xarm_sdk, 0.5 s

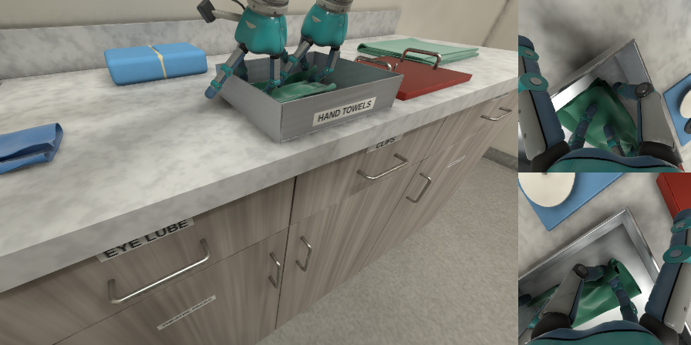R 671 -105 27, 28 15 -95, -68 -66 -30, 1, tips 0 -3 120, 97 0 107, 0 11 120, -95 0 109. L 600 12 28, 26 18 -95, 68 66 31, 36, tips 0 24 123, 99 0 106, 0 -25 123, -101 0 104. Base. Head 0 39. Camera 162 0 166, 78 0 -63, 0 -100 0
right.set_servo_cartesian([670.7, -105.0, 27.2, -162.2, -4.9, -47.4])
right.set_gripper_position(8)
right.move_thumb(0.0, -3.4, 120.5)
right.move_index(97.3, 0.0, 106.9)
right.move_middle(0.0, 11.2, 120.1)
right.move_ring(-94.7, 0.0, 108.9)
left.set_servo_cartesian([599.9, 12.5, 27.6, 161.9, 2.8, 133.4])
left.set_gripper_position(240)
left.move_thumb(0.0, 24.3, 123.0)
left.move_index(98.5, 0.0, 106.2)
left.move_middle(0.0, -24.7, 123.2)
left.move_ring(-100.9, 0.0, 103.9)
base.move(0.0, 0.0, 0.0)
head.move(0.1, 38.9)

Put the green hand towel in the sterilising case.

right.set_servo_cartesian([670.7, -104.9, 26.9, -162.2, -4.9, -47.4])
right.set_gripper_position(188)
right.move_thumb(0.0, -20.1, 122.6)
right.move_index(97.8, 0.0, 106.5)
right.move_middle(0.0, 24.5, 123.6)
right.move_ring(-96.5, 0.0, 107.2)
left.set_gripper_position(239)
left.move_thumb(0.0, 23.9, 123.3)
left.move_index(97.9, 0.0, 106.6)
left.move_middle(0.0, -24.0, 123.3)
left.move_ring(-100.3, 0.0, 104.5)
